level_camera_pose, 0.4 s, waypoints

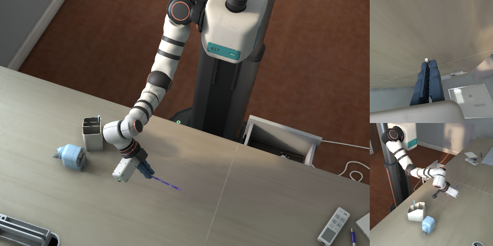R -11 1604 827, 53 81 -26, 44 0 90, 6. Camera 1689, 6 84 54, 100 -7 0
R497901457553581474544500590006

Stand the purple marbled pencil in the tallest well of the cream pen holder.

R487892458520590462536529588004
